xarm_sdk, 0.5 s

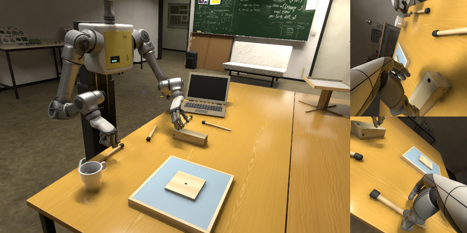R 443 -400 51, 0 1 -100, 99 10 0, 15, tips 16 29 122, 17 73 124, 7 47 80, -11 43 72. L 628 -51 95, 57 6 -82, -10 99 0, 79, tips 11 -3 134, 25 -99 135, 6 -98 135, -11 -99 131. Base. Camera 1181 -1027 612, -48 78 -39, 84 54 5
right.set_servo_cartesian([443.1, -399.8, 51.4, -179.9, -0.3, 96.0])
right.set_gripper_position(121)
right.move_thumb(16.1, 28.9, 122.1)
right.move_index(17.5, 72.9, 123.6)
right.move_middle(6.9, 46.9, 80.5)
right.move_ring(-11.1, 43.4, 71.7)
left.set_servo_cartesian([628.0, -50.8, 95.1, 179.9, 34.6, -174.1])
left.set_gripper_position(647)
left.move_thumb(10.8, -3.4, 134.2)
left.move_index(24.7, -98.7, 135.4)
left.move_middle(6.4, -98.5, 135.3)
left.move_ring(-11.3, -99.5, 131.3)
base.move(0.0, 0.0, 0.0)

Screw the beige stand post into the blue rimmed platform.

right.set_servo_cartesian([442.3, -401.2, 17.8, -179.9, -0.3, 96.0])
right.set_gripper_position(99)
right.move_thumb(16.1, 30.9, 122.1)
right.move_index(17.5, 70.9, 123.6)
right.move_middle(6.8, 46.5, 79.9)
right.move_ring(-10.6, 43.4, 71.5)
left.set_servo_cartesian([658.0, -45.1, 50.7, 179.9, 34.7, -174.2])
left.set_gripper_position(622)
left.move_thumb(10.9, -4.8, 134.2)
left.move_index(24.7, -95.2, 135.4)
left.move_middle(6.5, -95.0, 135.3)
left.move_ring(-11.3, -96.0, 131.3)
